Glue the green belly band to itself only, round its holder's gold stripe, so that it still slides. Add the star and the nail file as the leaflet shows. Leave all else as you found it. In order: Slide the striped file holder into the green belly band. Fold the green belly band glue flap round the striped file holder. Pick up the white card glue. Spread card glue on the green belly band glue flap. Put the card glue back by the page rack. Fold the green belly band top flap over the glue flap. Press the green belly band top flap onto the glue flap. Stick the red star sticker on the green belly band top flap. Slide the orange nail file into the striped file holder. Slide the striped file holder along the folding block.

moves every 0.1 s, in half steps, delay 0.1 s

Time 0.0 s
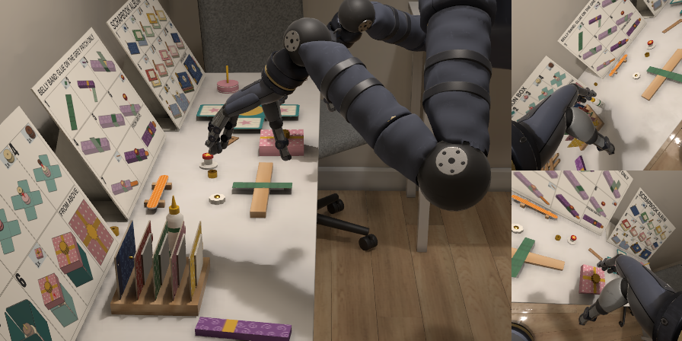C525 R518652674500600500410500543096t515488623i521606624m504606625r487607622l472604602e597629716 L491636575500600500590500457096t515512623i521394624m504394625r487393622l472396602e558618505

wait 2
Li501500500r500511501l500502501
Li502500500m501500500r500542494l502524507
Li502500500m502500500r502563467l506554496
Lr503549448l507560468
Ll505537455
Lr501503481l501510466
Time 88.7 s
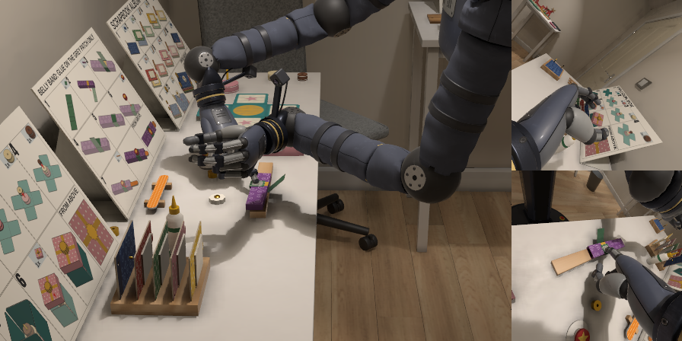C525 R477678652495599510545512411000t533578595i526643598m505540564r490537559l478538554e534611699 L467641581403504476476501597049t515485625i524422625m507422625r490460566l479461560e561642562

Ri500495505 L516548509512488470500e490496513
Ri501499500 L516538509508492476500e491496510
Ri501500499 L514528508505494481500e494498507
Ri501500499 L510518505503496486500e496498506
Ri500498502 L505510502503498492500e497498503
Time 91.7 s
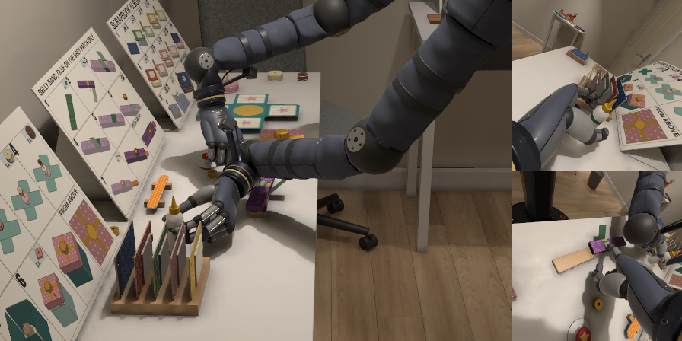C525 R477679652494599512545513412001t533578595i528647592m505540564r490537559l478538554e534611699 L456671576412531464462500592049t515485625i524422625m507422625r490460566l479461560e540631566

Ri498493509
Ri497489512 Lt500495500i500504500m500504500
Ri497489512 Li500505500m500505500
Ri498488512 Lt500495500m500505500
Lt500495500i500505500m500505500
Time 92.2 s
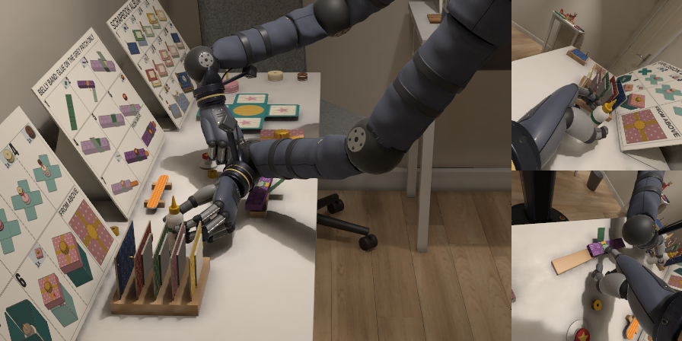C525 R477678652494599511545512411000t533578595i526643598m505540564r490537559l478538554e534611699 L457671576412531464462500592040t515481625i524426625m507426625r490460566l479461560e540631565

Ri499492507 Lt500495500i500505500m500505500
Ri500494505 Lt500495500i500504500m500505500
Ri501496503 Lt500495500i500504500m500505500
Ri502498502 Lt500494500i500504500m500505500
Ri502500501 Lt500494500i500504500m500501500
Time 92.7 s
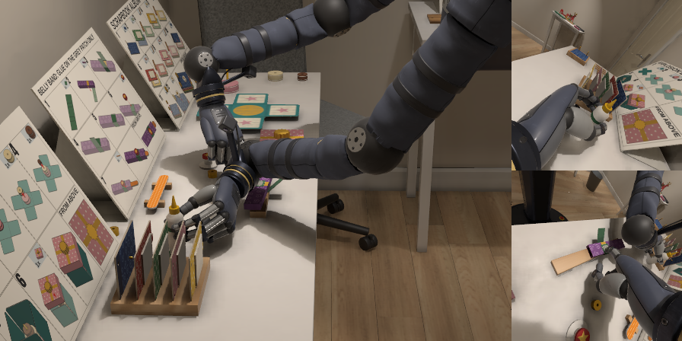C525 R477679652495599511545512411000t533578595i527642597m505540564r490537559l478538554e534611699 L456671576412531464462500592026t515474625i524433625m507433626r490460566l479461560e540632565

Lt500499499i500504500
Ri501499502 Lt500496499i500501500m499503499
Lt501491498i499502499m499506498r500500499l500500498
Lt501489498i499502499r500500497l501500497
Ri500499500 Li499503499
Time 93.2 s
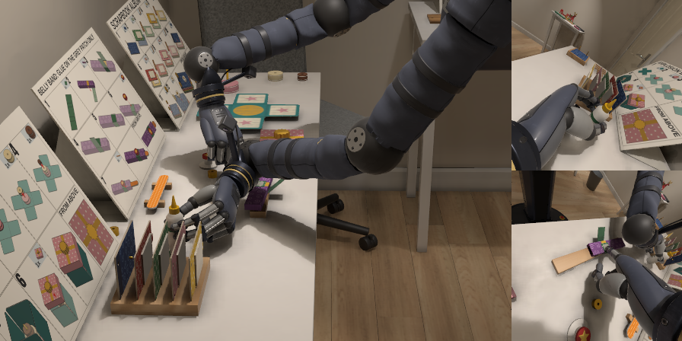C525 R477679652494599511544512411000t533578595i528645596m505540564r490537559l478538554e534611699 L456671576412531464462500592024t515473625i523434625m506433626r490460565l479461558e540632565

Ri499503496 Lt500491498r500500497l501499497
Ri499503495 Lr500500497
Ri498501498 Lr500500497l500500498
Ri499502497 Lr500500497l500500498
Ri500505493
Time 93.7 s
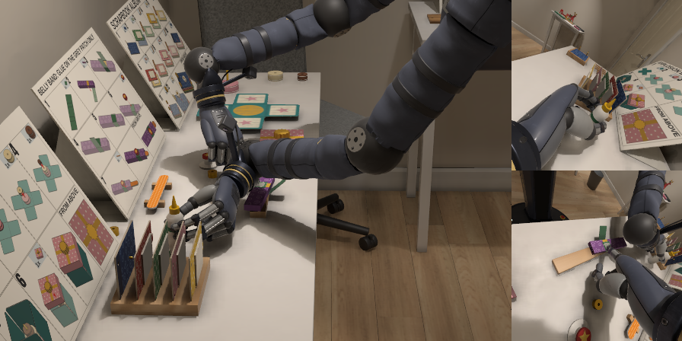C525 R477679652494599512545513411001t533578595i526647592m505540564r490537559l478538554e534611699 L456671576412531464462500592024t515473625i523434625m506433626r490460560l479460554e540632565

Ri501504493 L500498500
Ri501500500 L500496500r500499499l500499499
R500498500i501497504 L500492500
R500496500i500497505 L503484501
R500496500 L505476502r499499499l500499499
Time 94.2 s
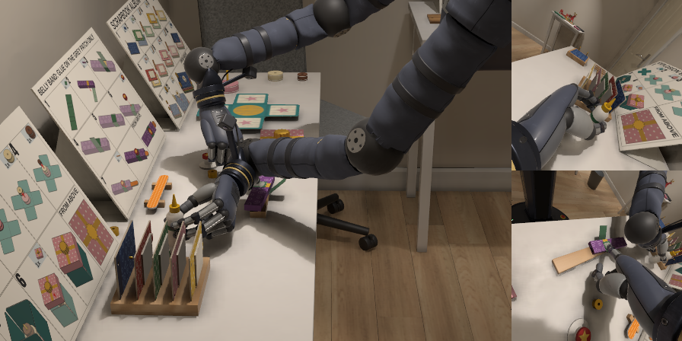C525 R477679652494599512545513412001t533578595i527647593m505540564r490537559l478538554e534611699 L457669576412531464462500592024t515473625i523434625m506433626r490459558l478459553e540632564

Ri501500500 L508470503
Ri501500499 L508464503e512510491
L512462504
Ri500499500 L515464505
Ri499495505 L513468506
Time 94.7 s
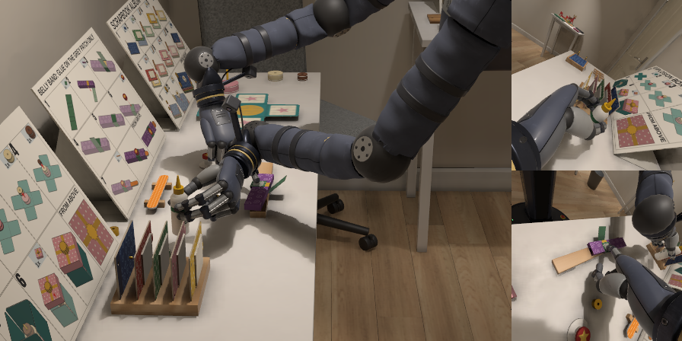C525 R477679652494599512545513411000t533578595i528647592m505540564r490537559l478538554e534611699 L459660578412531464462500593024t515473625i523434625m506433626r490459558l478458552e542634561

Ri499496505 L510476505e509504501
Ri499497505 L508486503e511506506
Ri499495507 L505492502e509506507
Lt499492498r500499500
Ri498494507
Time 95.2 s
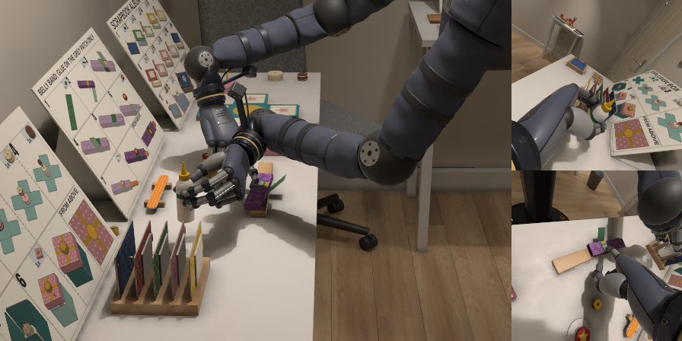C525 R477678652494599511545513411000t533578595i527644597m505540564r490537559l478538554e534611699 L461656578412531464462500592024t515473625i523434625m506433626r490458558l478458552e545635561

Ri498494507
hold
Ri499495505
Ri500501499
Ri502504494
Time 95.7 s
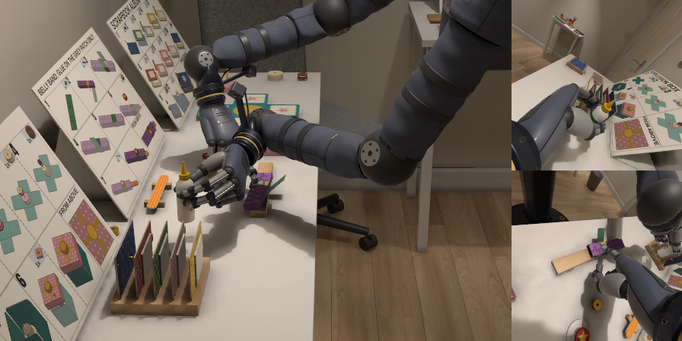C525 R477678652494599511545512411000t533578595i526643598m505540564r490537559l478538554e534611699 L461656578412531464462500592024t514473625i523434625m506433626r490458558l478458552e545635561

Ri502504493
Ri502505493
Ri501505493
Ri501505493
Ri499499501
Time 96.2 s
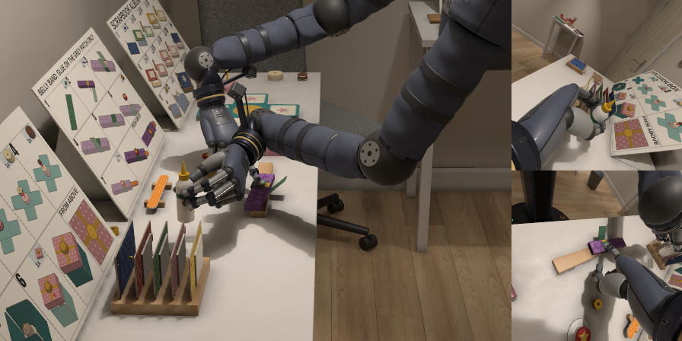C525 R477679652494599512545513412002t533578595i528650588m505540564r490537559l478538554e534611699 L461656578412531464462500592024t514473625i523434625m506433626r490458558l478458552e545635561

Ri499496505
hold
Ri500501499
Ri500505493
Ri499505493
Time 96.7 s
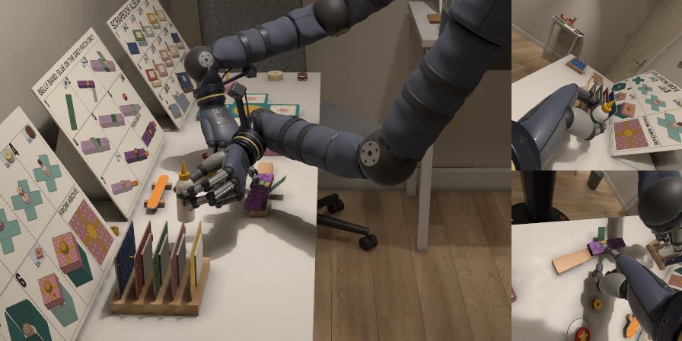C525 R477679652494599512545513411001t533578595i527648592m505540564r490537559l478538554e534611699 L461656578412531464462500592024t514473625i523434625m506433626r490458558l478458552e545635561

Ri499502496
Ri500497504
Ri500494508
hold
Ri500496505
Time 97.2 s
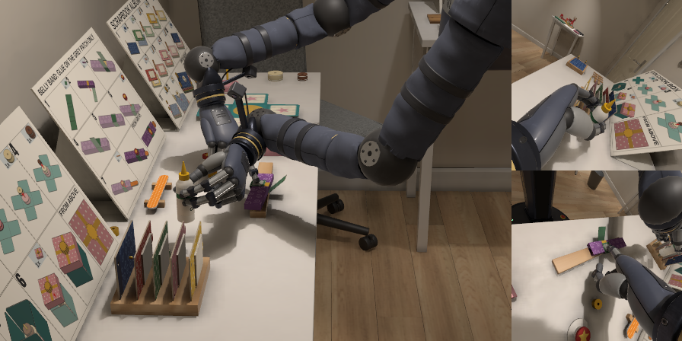C525 R477679652494599512545513411000t533578595i527646593m505540564r490537559l478538554e534611699 L461656578412531464462500592024t514473625i523434625m506433626r490458558l478458552e545635561

Ri500494507
Ri501499502
Ri501499501
hold
Ri500500499
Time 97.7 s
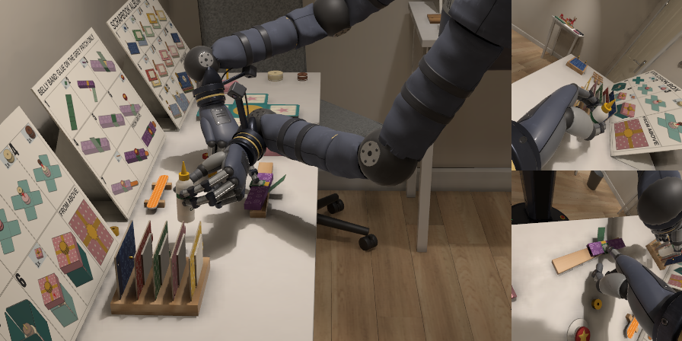C525 R477679652494599512545513411000t533578595i527645595m505540564r490537559l478538554e534611699 L461656578412531464462500592024t514473625i523434625m506433626r490458558l478458552e545635561

Ri500499502
Ri499500501
Ri499499502
Ri499501499
hold
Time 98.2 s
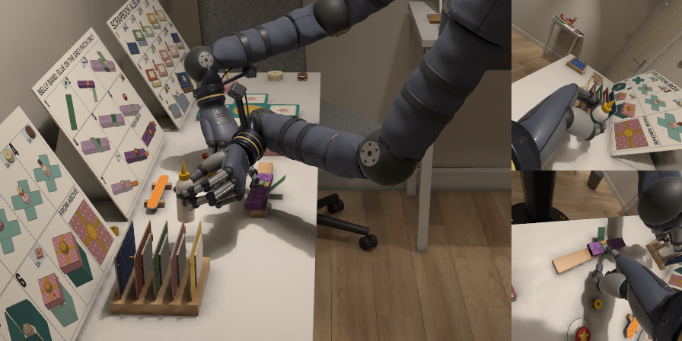C525 R477679652494599512545513411000t533578595i527646594m505540564r490537559l478538554e534611699 L461656578412531464462500592024t514473625i523434625m506433626r490458558l478458552e545635561

Ri500500499
Ri501500499
hold
Ri501501499
Ri501501499
Lt501492498
Ri501500499
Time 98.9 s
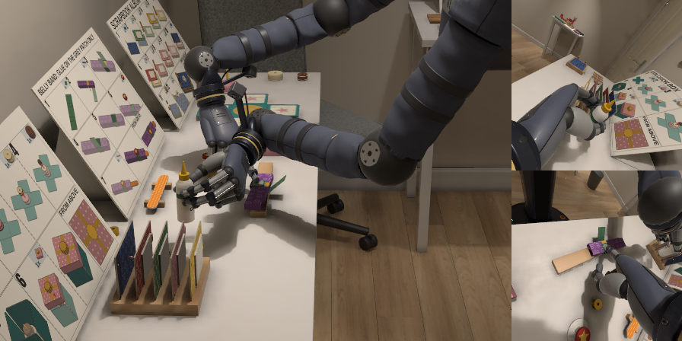C525 R477679652494599512545513411000t533578595i527647593m505540564r490537559l478538554e534611699 L461656578412531464462500592024t514473625i523434625m506433626r490458558l478458552e545635561

hold
hold
Ri500501499
Ri500501499 L501498502498500501500
L499494503496502501500
Ri499501499 L500490504494506502500
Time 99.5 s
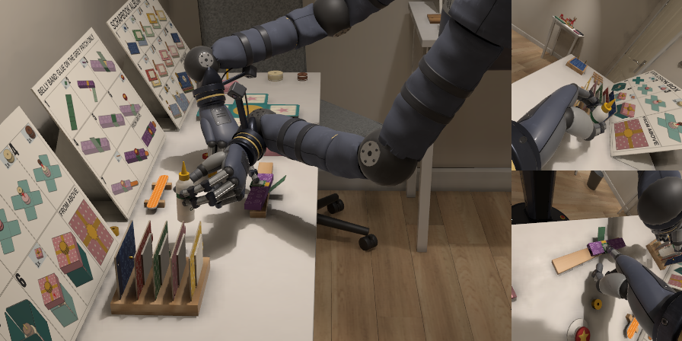C525 R477679652494599512545513411000t533578595i527647593m505540564r490537559l478538554e534611699 L461656578412530464462501592024t514473624i523434625m506433626r490458558l478458552e545635562

L500482506491510504500
L500474511487516505500
Ri500500499 L500466515483520507500
Ri501500499 L500462517479522506500
L502462516477524507500
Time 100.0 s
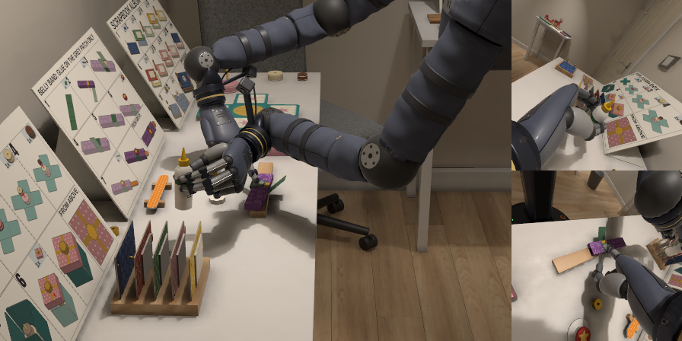C525 R477679652494599512545513412000t533578595i526647593m505540564r490537559l478538554e534611699 L461649582407523473475510596024t514473624i523434625m506433626r490458558l478458552e545635556

Ri501501499 L501464514478526509500
Ri501501499 L501468514478526509500e491494456
L503470514476524510500e493494460
L506472515476524510500e506500465
Ri500500499 L510476515475522508500e518504469
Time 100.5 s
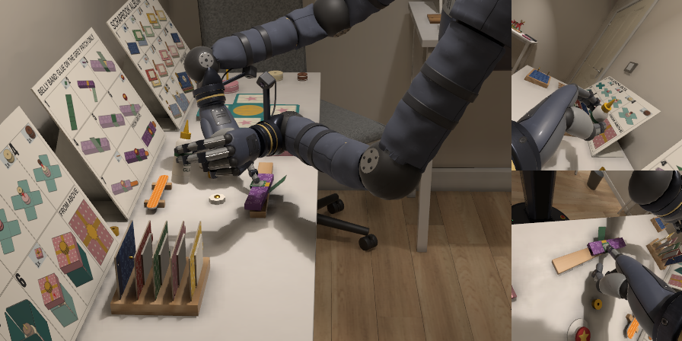C525 R477679652494599512545513411001t533578595i527647593m505540564r490537559l478538554e534611699 L461639587401512491495531595024t514473624i523434625m506433626r490458558l478458552e544634545

L510476515475520508500e519506473
L510476513473520508500e514504471
Ri500501499 L510476513471520509500
Ri500501499 L510476515473520508500
L510478515474518510500
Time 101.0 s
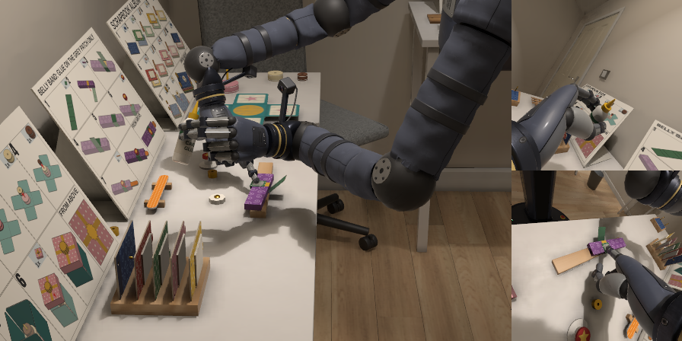C525 R477679652494599512545513411000t533578595i527646593m505540564r490537559l478538554e534611699 L464633591401505509510554584024t514473624i523434625m506433626r490458558l478458552e547634537

L510478515474518510500
Ri500500499 L512480515471520509500
L512484515471520509500
L510486513473520508500
Ri500501499 L510488515473520508500
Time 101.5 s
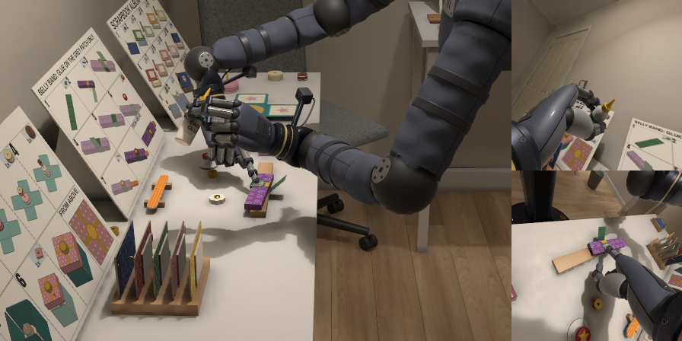C525 R477679652494599512545513411000t533578595i527646594m505540564r490537559l478538554e534611699 L467627596403501525518574565024t514473625i523434625m506433626r490458558l478458552e545630527

Ri500501499 L510490515473518508500e487474466
L510492513474518510500e486474469
Ri501500499 L511496513474516515500e489476472
L515498511474516517500
L515498511474516517500
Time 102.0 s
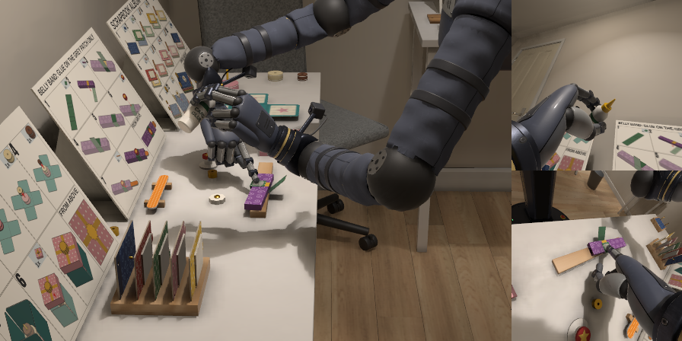C525 R477679652494599512545513411000t533578595i527646593m505540564r490537559l478538554e534611699 L470625601409500541518590541024t515473625i523434625m506433626r490458558l478458552e542624519

Ri500501499 L515498511474514517500
Ri500501499 L517498511472514517500
Ri499501499 L517498511472516515500
L516496509474516517500
Ri499501499 L519498510474514517500
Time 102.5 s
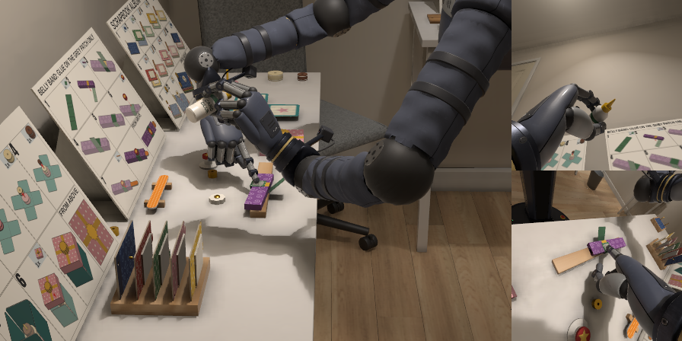C525 R477679652494599512545513411000t533578595i527647593m505540564r490537559l478538554e534611699 L475625604415498553508599515024t515473625i523434625m506433626r490458558l478458552e540618513

L519498510474514517500e487470477
Ri500500499 L519498510474516517500
Ri501500499 L519496510474516517500
L519498510474516517500
Ri501501499 L518500508475514518500
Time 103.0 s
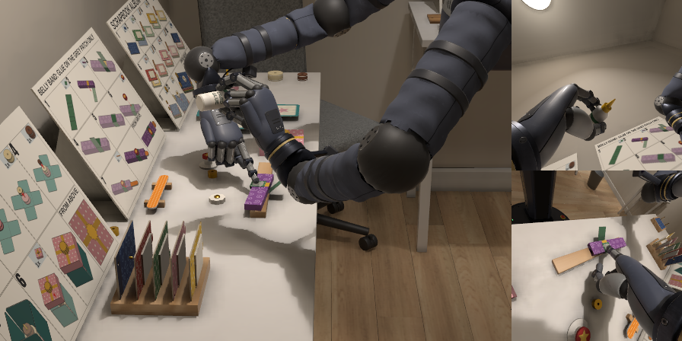C525 R477679652494599512545513411000t533578595i527646594m505540564r490537559l478538554e534611699 L480624607424500565492599490024t515473625i523434625m506433626r490458558l478458552e538610507

Ri501501499 L519502510476514520500
L519502510478514521500
L521506509478514521500
Ri500500499 L522508506479514523500
L523512504477514524500
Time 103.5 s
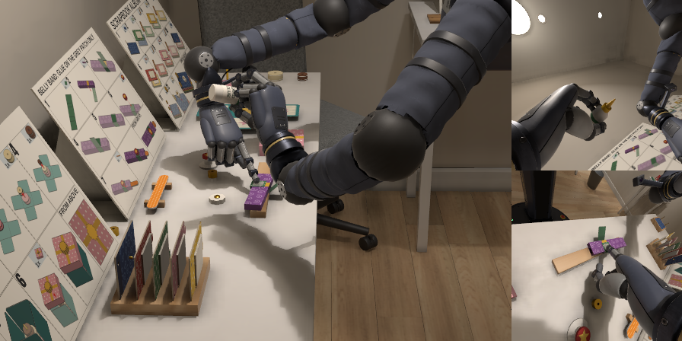C525 R477679652494599512545513411001t533578595i527647592m505540564r490537559l478538554e534611699 L486625610432501574471591472024t515473625i523434625m506433626r490458558l478458552e535605505

L523514504479514523500e485476495
Ri500501499 L522514506479514523500
Ri500501499 L521514509479514523500
Ri499501499 L520516507479514523500
L518516508479514523500
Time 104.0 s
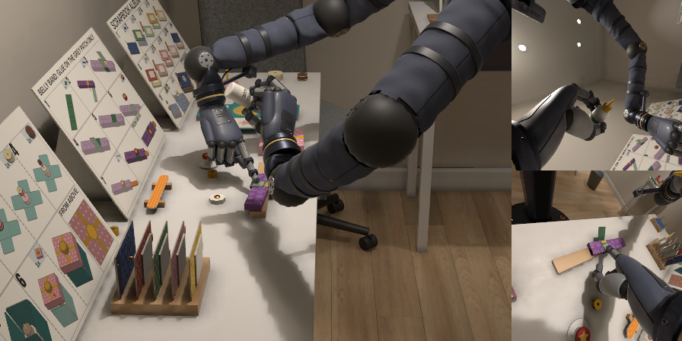C525 R477679652494599512545513411000t533578595i527647593m505540564r490537559l478538554e534611699 L492629612442502581448575460024t515473625i523434625m506433626r490458558l478458552e532599504

Ri500501499 L516516509476512522500
L513516512479512523500
L510516513482514524500
L508516514482514526500
L508518514485514527500
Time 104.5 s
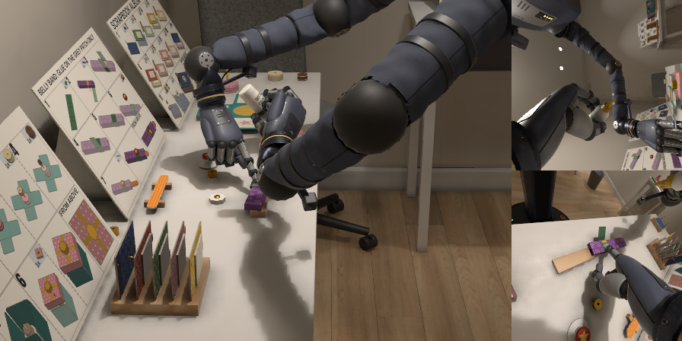C525 R477679652494599512545514412001t533578595i527647592m505540564r490537559l478538554e534611699 L496634615451506587428553455024t515473625i523434625m506433626r490458558l478458552e528595505

L507520512488514529500e478484520
Ri501500499 L507520512486514529500
L508520514485514527500
Ri500501499 L508524514485514527500
Ri500501499 L505526513487514527500
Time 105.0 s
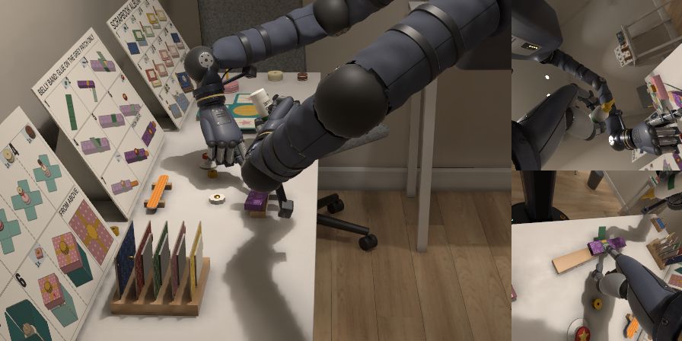C525 R477679652494599512545513411000t533578595i527646594m505540564r490537559l478538554e534611699 L499640619461506592412525461024t515473625i523434625m506433626r490458558l478458552e522592510

L505526513488514529500
L507526512486514529500
Ri500500499 L507524512486512529500t499492498i500504499
L508526514485512527500
L505524513486512525500
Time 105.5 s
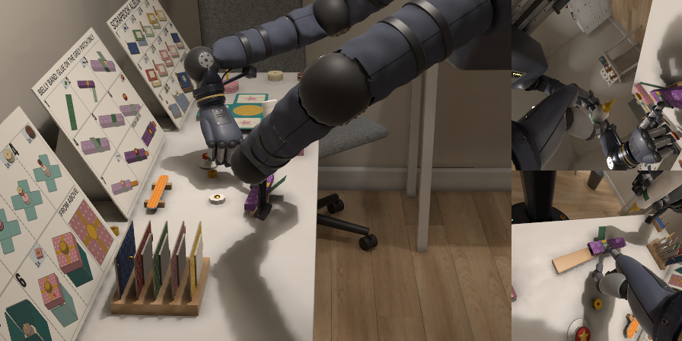C525 R477679652494599512545513411000t533578595i527647593m505540564r490537559l478538554e534611699 L501647622471509595404496471024t514473624i523434625m506433626r490458558l478458552e518589516

Ri500501499 L503520512489512521500
Ri500501499 L502518510491508516500
L501510508494506511500
Ri500500499 L501506504
L503502501499500503500
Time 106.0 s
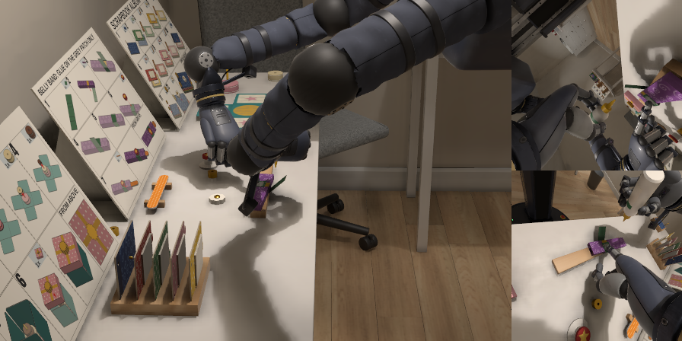C525 R477679652494599512545513411001t533578595i527647593m505540564r490537559l478538554e534611699 L502652625477512597404478480024t514473624i524435625m506433626r490458558l478458552e515588519

hold
Ri500501499
Ri500501499
L498500501
Ri501500499 L497502503500502500500
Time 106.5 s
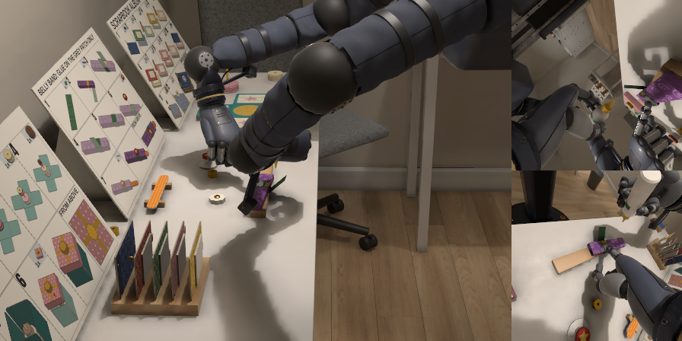C525 R477679652494599512545513411000t533578595i527647593m505540564r490537559l478538554e534611699 L502652625476512596405478480024t514473624i524435625m506433626r490458558l478458552e516588519

L497504508
L495506515500502500500
Ri500501499 L491508521500502500500e489504526
Ri500501499 L486512525500504500500e486504536
Ri499501499 L485514527500506500500
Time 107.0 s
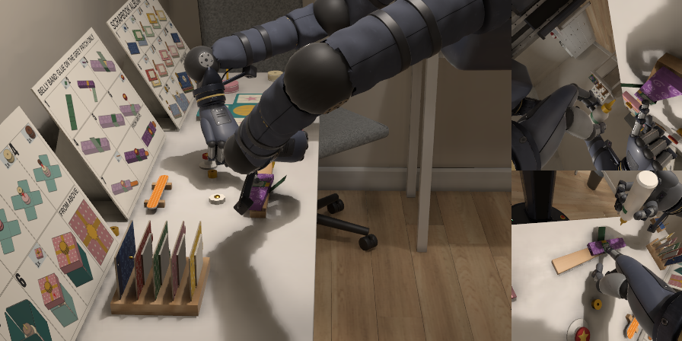C525 R477679652494599512545513411000t533578595i527646594m505540564r490537559l478538554e534611699 L500654629479512597404478482024t514473624i524435625m506433626r490458558l478458552e513589525

L486518525
Ri499501499 L487520522500504500500
L488524520
Ri501500499 L489524517
L490522513t501492498
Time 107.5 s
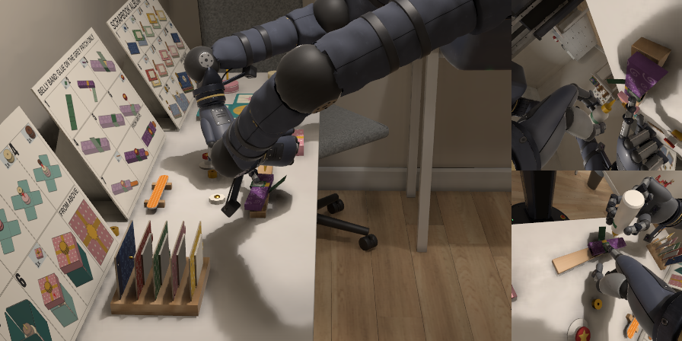C525 R477679652494599512545514412001t533578595i526647592m505540564r490537559l478538554e534611699 L497659635482512598404478485024t514473624i524435625m506433626r490458558l478458552e512594535

L493518509
Ri501501499 L497512503
Ri501501499 L498506501
hold
hold
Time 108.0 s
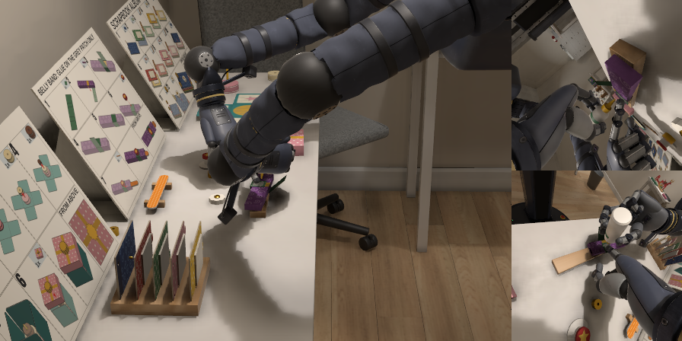C525 R477679652494599512545513411000t533578595i528647593m505540564r490537559l478538554e534611699 L495663637482512598404478485024t515473624i524435625m506433626r490458558l478458552e512596537

Ri499501499 L504502499
L504506499
L501508497
L499506498
L500506500
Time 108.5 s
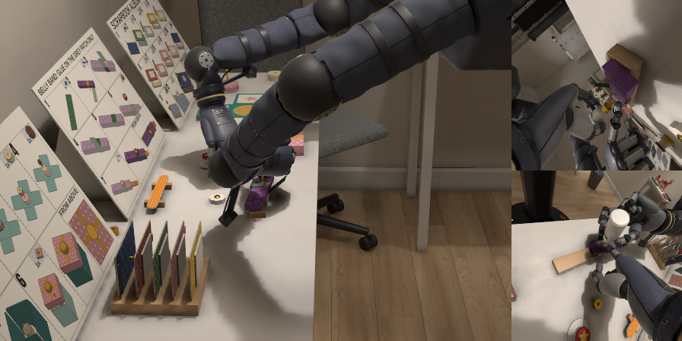C525 R477679652494599512545514412001t533578595i527647592m505540564r490537559l478538554e534611699 L496664636482512598404478485024t515473624i524435625m506433626r490458558l478458552e513597538

L500506500
hold
hold
hold
L499500498
L499500496
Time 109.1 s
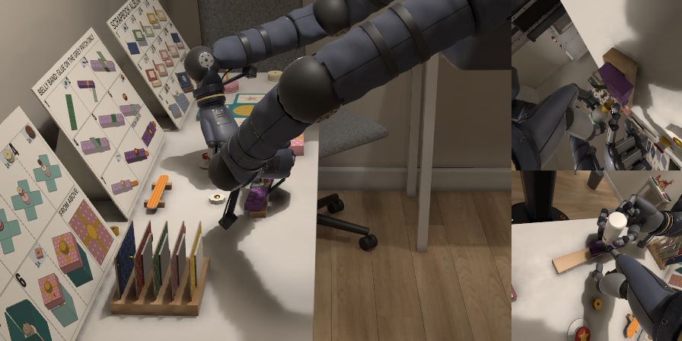C525 R477679652494599512545514412001t533578595i527647592m505540564r490537559l478538554e534611699 L496665636482512598404478485024t514473624i524435625m506433626r490458558l478458552e513598538

L498500494
L498500494
L498500494
L500500496
L501496497
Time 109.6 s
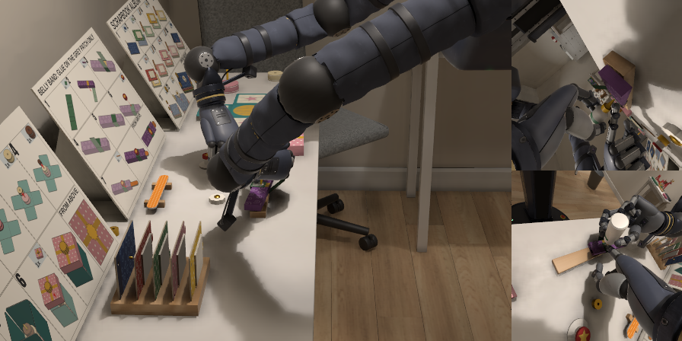C525 R477679652494599512545514412001t533578595i527647592m505540564r490537559l478538554e534611699 L495665635482512598404478485024t514473624i524435625m506433626r490458558l478458552e513598537

L502492499
L504484499
L505480496
L506478493
L508480493
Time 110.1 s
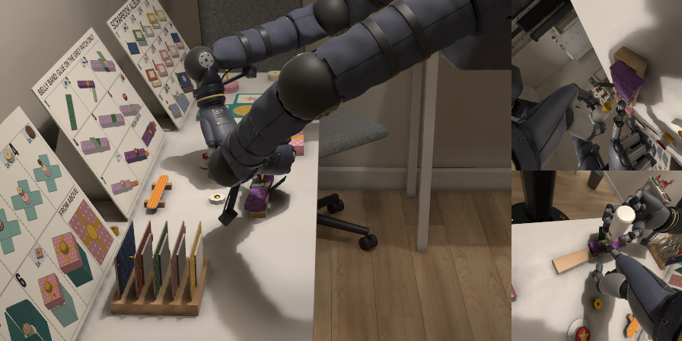C525 R477679652494599512545514412001t533578595i527647592m505540564r490537559l478538554e534611699 L496661634482512598404478485024t515473624i524435625m506433626r490458558l478458552e512595534

L509482490
L510484487
L511484485
L513486484
L508492488
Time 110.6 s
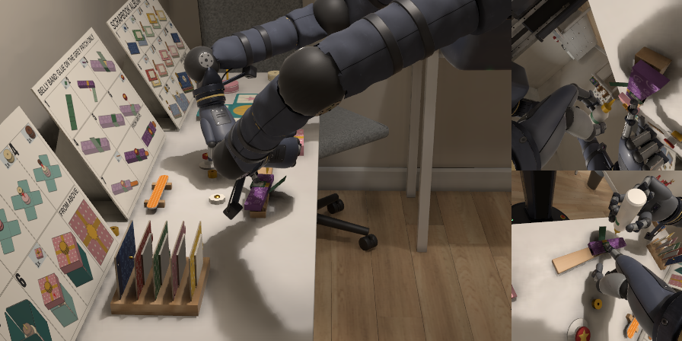C525 R477679652494599512545514412001t533578595i527647592m505540564r490537559l478538554e534611699 L499657631482512598404478485024t515473624i524435625m506433626r490458558l478458552e513591528

hold
hold
hold
L500496500501498497500
L500490496502496495500
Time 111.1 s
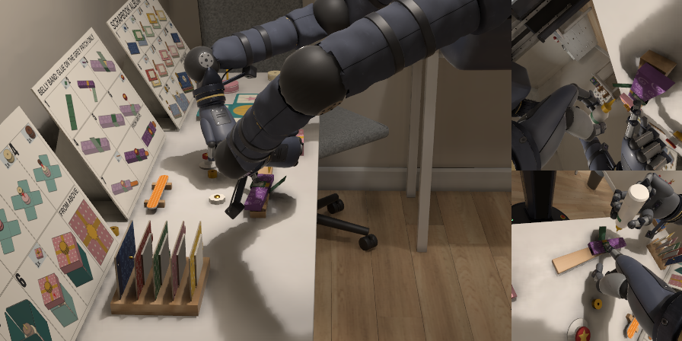C525 R477679652494599512545514412001t533578595i527647592m505540564r490537559l478538554e534611699 L499656630482512598404478485024t515473624i524435625m506433626r490458558l478458552e513591527

L502482488503492490500e503490481
L502472482505490485500
L500466478507486480500
L499462477509482475500
L499464477513482473500
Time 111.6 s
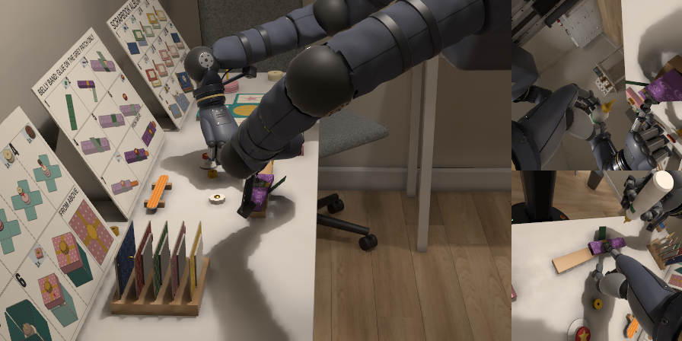C525 R477679652494599512545513411001t533578595i527647592m505540564r490537559l478538554e534611699 L499649625472511595404495473024t515473624i524435625m506433626r490458558l478458552e516589519

L498466477515486473500
L496468480515486473500
L497472482514486471500
L498474484514486471500
L500474483515486473500
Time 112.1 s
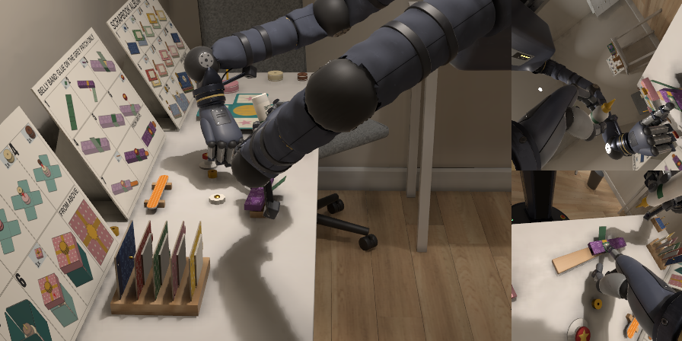C525 R477679652494599512545514411001t533578595i527647592m505540564r490537559l478538554e534611699 L498640620462507592411524461024t515473624i524435625m506433626r490458558l478458552e522592511

L500476483515486473500e518508480
L499480486515486473500
L497480486515486473500
L496478484515486473500
L494480485515486473500
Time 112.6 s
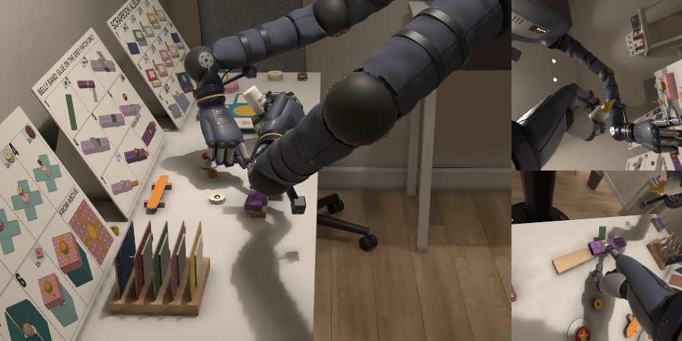C525 R477679652494599512545513411001t533578595i527647592m505540564r490537559l478538554e534611699 L496634615452507587427552455024t515473624i524435625m506433626r490458558l478458552e528595505

L492482486518486474500
L489482487521486477500
L487482490522488479500
L484482491523488476500
L480482493523486476500
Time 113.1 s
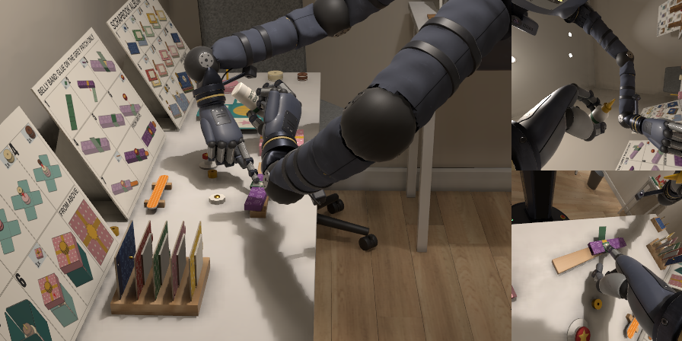C525 R477679652494599512545514412001t533578595i527647592m505540564r490537559l478538554e534611699 L493629612443503582447575460024t515473624i524435625m506433626r490458558l478458552e533600503

L480484493522486479500
L480486493522486479500e507516506
L479488495523486476500
L479488495521486477500
L479490495521486477500
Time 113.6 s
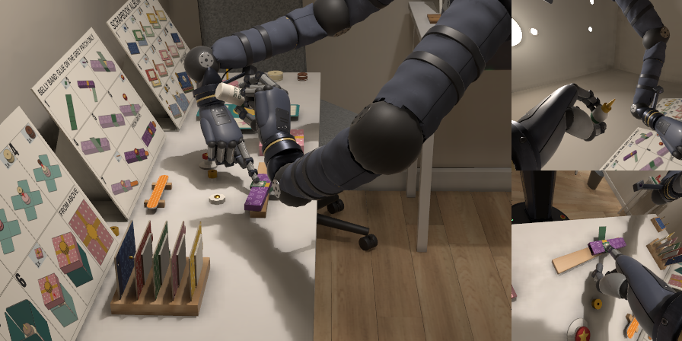C525 R477679652494599512545514412001t533578595i527647592m505540564r490537559l478538554e534611699 L486625610433501574470591471024t515473624i524435625m506434626r490458558l478458552e535605505

L478492494521486477500
L478496494524486478500
L479498491524486480500
L481500490525486482500
L481500490526484483500
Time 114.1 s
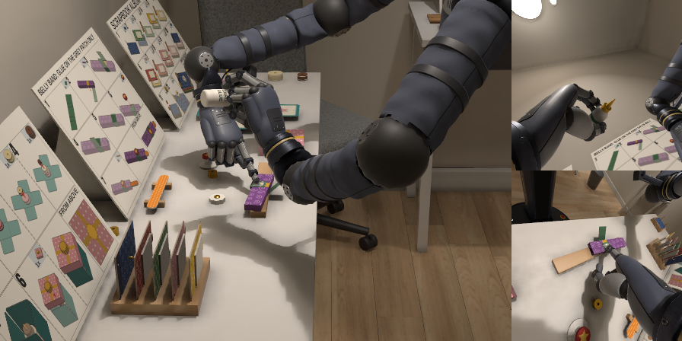C525 R477679652494599512545514412001t533578595i527647592m505540564r490537559l478538554e534611699 L480624607424500565492599490024t515473624i524435625m506434626r490458558l478458552e538611508

L484500491526484483500e505526519
L484500491526484483500
L482502492526486483500
Ri501500499 L481504490526486483500
L483502489528484483500
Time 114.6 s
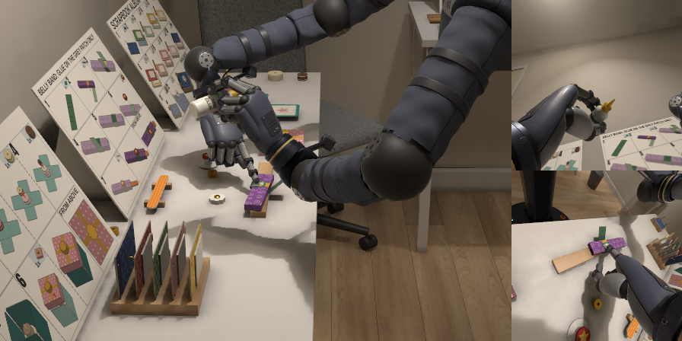C525 R477679652494599512545514412001t533578595i527647592m505540564r490537559l478538554e534611699 L475625604416498554507599515024t515473624i524435625m506434626r490458558l478458552e540618513

L485500489528484483500
Ri500501499 L485500489526484483500
Ri500501499 L484500487526484483500
L485502489526484483500e504516522
L487502488526486485500
